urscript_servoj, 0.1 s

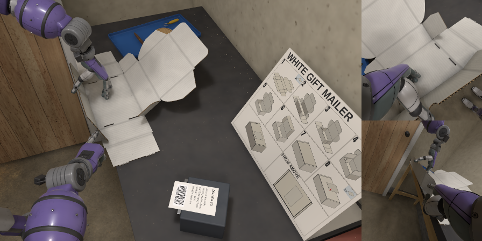R joints 27 48 -52 126 18 -38 19, 340 -50 818, 17 18 -97, 65 72 25, 0, tips 25 84 87, 28 144 96, 5 40 64, -10 38 59. L joints 101 49 -104 97 79 -64 39, 444 204 866, -52 8 -85, -83 20 53, 96, tips 15 5 124, 21 -111 122, 4 -104 125, -12 -108 121. Torso joints 469. Base. Camera 242 -648 1615, 38 56 -74, 82 -57 0
servoj([0.4766, 0.8374, -0.9039, 2.1925, 0.3149, -0.6695, 0.3251]) # right
rq_move(255) # right
set_thumb([0.025, 0.084, 0.087]) # right
set_index([0.028, 0.144, 0.096]) # right
set_middle([0.005, 0.040, 0.064]) # right
set_ring([-0.010, 0.038, 0.059]) # right
servoj([1.7630, 0.8631, -1.8115, 1.6909, 1.3721, -1.1229, 0.6746]) # left
rq_move(0) # left
set_thumb([0.015, 0.005, 0.124]) # left
set_index([0.021, -0.111, 0.122]) # left
set_middle([0.004, -0.104, 0.125]) # left
set_ring([-0.012, -0.108, 0.121]) # left
set_torso([0.469])
set_base([0.000, 0.000, 0.0000])

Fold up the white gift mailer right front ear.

servoj([0.6893, 0.8409, -0.9804, 2.1178, 0.5507, -0.7232, 0.2143]) # right
set_thumb([0.024, 0.084, 0.087]) # right
set_index([0.027, 0.149, 0.090]) # right
set_ring([-0.010, 0.037, 0.059]) # right
servoj([1.7362, 0.8328, -1.8182, 1.6190, 1.4373, -1.1330, 0.6066]) # left
set_thumb([0.015, 0.002, 0.124]) # left
set_index([0.021, -0.112, 0.122]) # left
set_middle([0.005, -0.123, 0.122]) # left
set_ring([-0.012, -0.117, 0.118]) # left
set_torso([0.468])
set_base([0.000, 0.000, -0.0002])
